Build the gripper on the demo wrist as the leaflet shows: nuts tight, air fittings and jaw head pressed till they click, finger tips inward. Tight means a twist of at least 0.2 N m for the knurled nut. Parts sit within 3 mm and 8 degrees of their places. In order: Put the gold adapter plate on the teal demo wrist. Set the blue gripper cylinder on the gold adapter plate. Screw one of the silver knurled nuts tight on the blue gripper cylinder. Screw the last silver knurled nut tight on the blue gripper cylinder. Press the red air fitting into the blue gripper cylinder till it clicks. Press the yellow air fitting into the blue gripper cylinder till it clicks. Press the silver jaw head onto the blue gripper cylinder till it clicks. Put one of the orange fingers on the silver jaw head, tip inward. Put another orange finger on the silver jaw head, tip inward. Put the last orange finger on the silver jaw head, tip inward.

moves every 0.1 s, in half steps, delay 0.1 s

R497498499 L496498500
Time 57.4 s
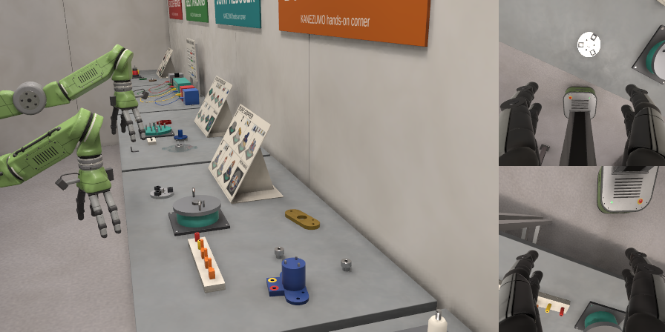C518 R400632553500600500437500577126t518426647i518574647m482574647r482426647e328597550 L394602674500600500563500423126t518574647i518426647m482426647r482574647e325565650

L485496511500494500500
L469490528500486500500
R496498502 L448488549500478500500
L433488565500470500500
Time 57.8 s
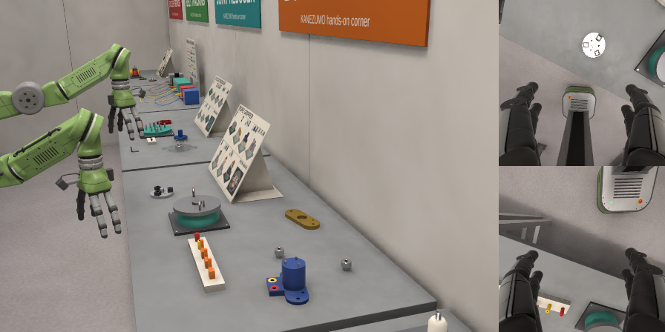C518 R400632552500600500437500577126t518426647i518574647m482574647r482426647e328596550 L391601677500600500568500427126t518574647i518426647m482426647r482574647e323565651

L425488576500464500500
L423486579500464500500
L423484581500464500500
L425482580498462501500
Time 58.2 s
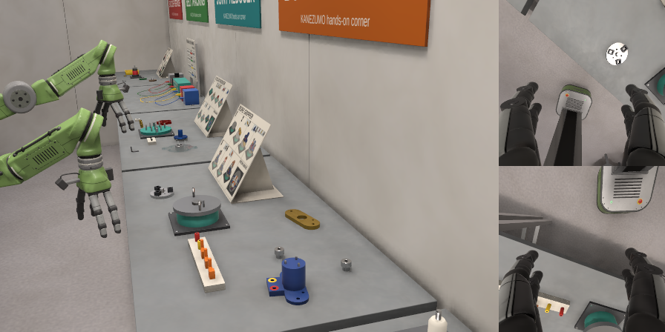C518 R400632553500600500437500577126t518426647i518574647m482574647r482426647e328596550 L376599693501600500584499445126t518574647i518426647m482426647r482574647e313565657

L425484580499462503500
Re503502501 L424486578501464502500e460472532
L424488578501464502500
L423486576500462500500
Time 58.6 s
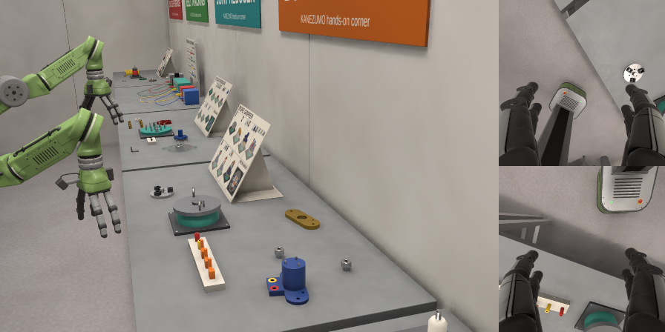C518 R400632553500600500436500577126t518426647i518574647m482574647r482426647e328597550 L360596709501600500595499470126t518574647i518426647m482426647r482574647e304561664

L423490576500464500500
L425488576500466500500
L437498563501470502500
L455512546501474502500
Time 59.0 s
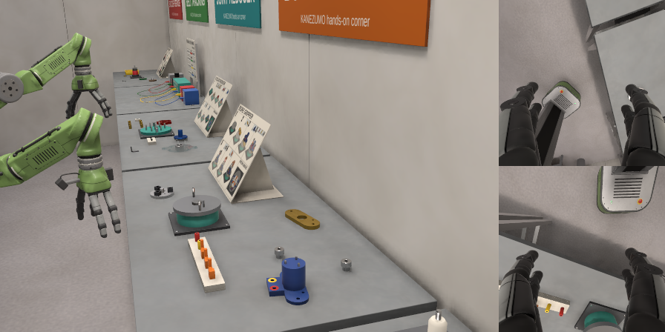C518 R400632553500600500436500577126t518426647i518574647m482574647r482426647e328597550 L345593725501600500600499495126t518574647i518426647m482426647r482574647e296559671

L474518524501484502500
hold
L497500499
hold
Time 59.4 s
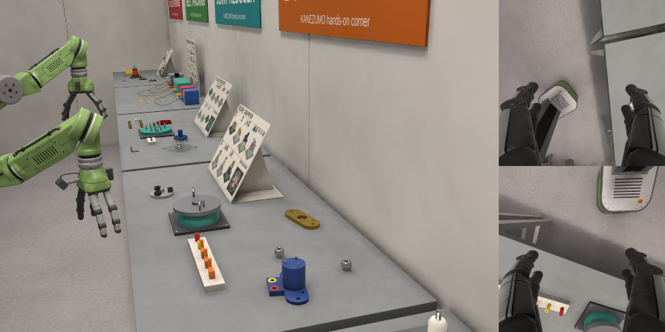C518 R400632553500600500437500577126t518426647i518574647m482574647r482426647e328597550 L340596729500600500600500505126t518574647i518426647m482426647r482574647e294561674

hold
R497494499 L497494499
R497482499e500482500 L497482499e501488502
R497466499e500466500 L497466499e501470502
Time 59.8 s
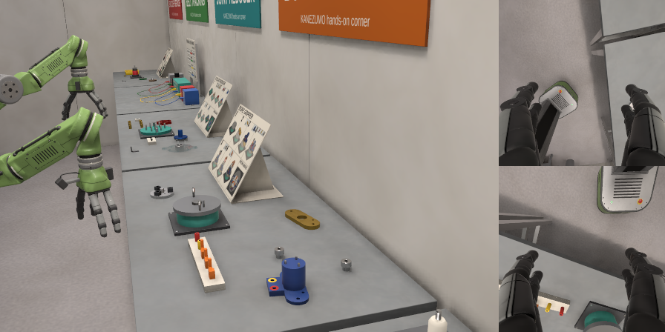C518 R400631553500600500437500577126t518426647i518574647m482574647r482426647e328596550 L341596729500600500600500504126t518574647i518426647m482426647r482574647e294561674

R497452499e503454501 L497450499e501454502
R499442498e503446501 L496442497500498500500e501446502
R499440498e503442501 L498440496e501444502
R497448499e503448501 L498446496e501448502
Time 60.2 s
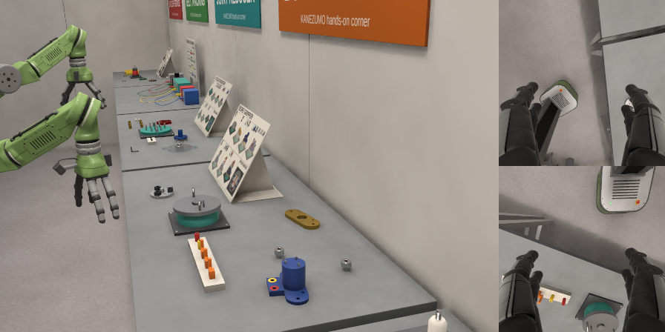C518 R400620553500600500437500577126t518426647i518574647m482574647r482426647e328587550 L340585729500600500600500505126t518574647i518426647m482426647r482574647e294552674

R497452499e502454499 L497452499e501454502
R499454498e503456501 L497454499e501456502
R499458498e503458501 L497458499e501458502
R497470499e500468500 L499468498e500468500
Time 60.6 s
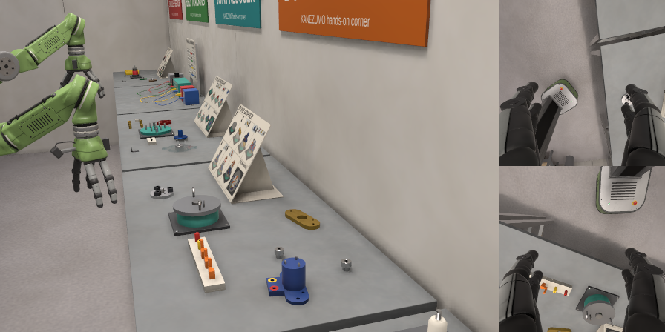C518 R400611553500600500437500577126t518426647i518574647m482574647r482426647e328577550 L341575729500600500600500505126t518574647i518426647m482426647r482574647e294541674

R497484499e500482500 Le500484500
Re503496501
L497498499
hold
